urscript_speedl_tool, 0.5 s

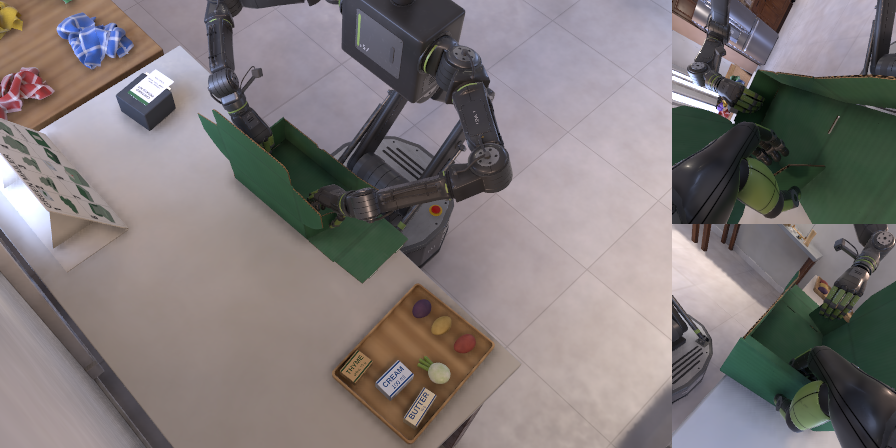R -189 1682 1218, 0 100 -1, 73 0 -69, 3, tips 16 41 120, 22 58 123, 4 59 123, -12 59 120, -27 62 109. L -3 1654 981, -29 95 -11, 47 4 -88, 43, tips 15 -19 124, 21 -77 125, 4 -77 125, -12 -79 122, -28 -80 109. Base. Camera 2506, 1 87 50, 100 -1 0

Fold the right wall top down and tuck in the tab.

speedl(in_tool([0.000, 0.000, 0.000, 0.00, 0.00, 0.00]), a=5) # right
rq_move(255) # right
set_thumb([0.000, 0.000, 0.000]) # right
set_index([0.000, 0.000, 0.000]) # right
set_middle([0.000, 0.000, 0.000]) # right
set_ring([0.000, 0.000, 0.000]) # right
set_little([0.000, 0.000, 0.000]) # right
speedl(in_tool([0.000, 0.000, 0.000, 0.00, 0.00, 0.00]), a=5) # left
rq_move(200) # left
set_thumb([0.000, -0.028, 0.002]) # left
set_index([0.000, 0.029, 0.000]) # left
set_middle([0.000, 0.028, 0.000]) # left
set_ring([0.000, 0.028, 0.000]) # left
set_little([0.002, 0.030, 0.000]) # left
set_base([0.000, 0.000, 0.000])
